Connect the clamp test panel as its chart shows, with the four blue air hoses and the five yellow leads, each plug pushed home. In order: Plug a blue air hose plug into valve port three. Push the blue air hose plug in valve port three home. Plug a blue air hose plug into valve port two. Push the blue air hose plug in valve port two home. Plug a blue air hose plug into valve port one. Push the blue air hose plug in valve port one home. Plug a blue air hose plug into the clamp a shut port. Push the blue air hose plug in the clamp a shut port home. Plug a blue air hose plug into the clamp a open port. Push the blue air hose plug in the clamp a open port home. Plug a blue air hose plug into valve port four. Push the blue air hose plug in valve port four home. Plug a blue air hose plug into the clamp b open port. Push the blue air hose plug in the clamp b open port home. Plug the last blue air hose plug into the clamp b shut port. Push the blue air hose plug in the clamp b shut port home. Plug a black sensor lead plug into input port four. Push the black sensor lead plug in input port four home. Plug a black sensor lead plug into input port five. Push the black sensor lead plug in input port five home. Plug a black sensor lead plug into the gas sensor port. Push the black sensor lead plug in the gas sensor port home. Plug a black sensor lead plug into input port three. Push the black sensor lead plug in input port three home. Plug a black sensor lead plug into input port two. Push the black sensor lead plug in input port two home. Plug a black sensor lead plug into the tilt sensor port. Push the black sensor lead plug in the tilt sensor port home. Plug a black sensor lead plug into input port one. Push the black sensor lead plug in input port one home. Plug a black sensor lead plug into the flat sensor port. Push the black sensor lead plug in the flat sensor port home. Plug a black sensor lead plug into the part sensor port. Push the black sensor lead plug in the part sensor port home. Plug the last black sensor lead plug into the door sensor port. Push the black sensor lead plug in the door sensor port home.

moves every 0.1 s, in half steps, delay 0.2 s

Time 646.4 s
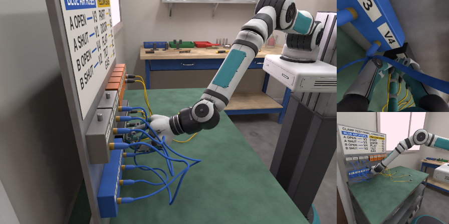C527 R475605393411544511504483598007t500489645i510496646m506509646r492512646l486495646e587511439

R501502504i465512470m479471470
Rt500517488i474509479m485478479r515478481l526509481
Rt500502496i493502493m496494493r505493494l509504494
Rt500491501i508498500m505507500r497504500l495499500
Rt500490502i510497501m507509501r495505501l493499501
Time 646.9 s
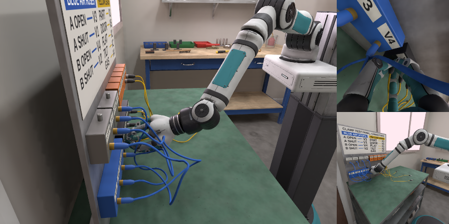C527 R475605392411544512504483598008t500489645i510496646m506509646r492512646l486495646e587511439

Rt500490503i511497502m507509502r495506502l493499502
Rt500492501i509497501m504506501l495499501
Ri505499501m501502500r499501500l499500500
R504496502t500495500i505499501r499501500l499500500
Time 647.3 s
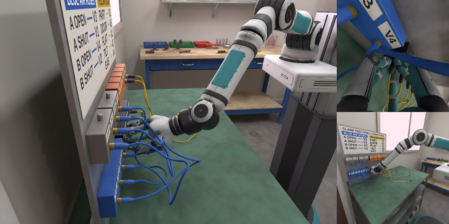C527 R474605393411545512505483598023t500480647i517494646m512516646r488516646l481494646e587511439

R511492501t500493500i508498502m502503500r498503500l496499500
R520490502t500492500i510497501m503504500r497504500l495498500
R518492504t500493500i505498501
R508496504i501500500
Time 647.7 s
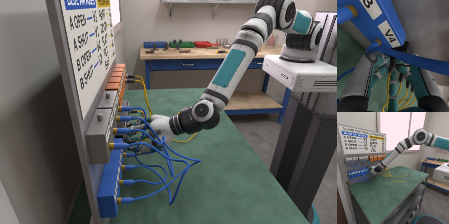C527 R475605393411545512505483598031t500474646i522493646m513518646r487518647l479493647e588510439

Ri498500500
Rt500500501
Rt500502501
R504496502t500503500
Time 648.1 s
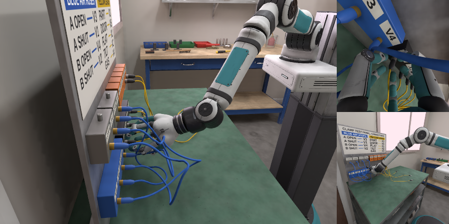C527 R477604393411545512505483598041t500468646i527491647m516522646r485521646l475492647e589508439

R518486504t500503500
R535476506t500503500
R549476507t500502500
R555482508
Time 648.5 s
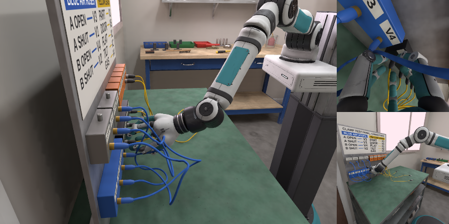C527 R479603393411545512505483598039t500471647i526491647m516522646r484521647l474492647e589507439

R560486512
R565488515
R572492517
R576492522501500502500t500499500i501500500m501501500r499502500l498500500
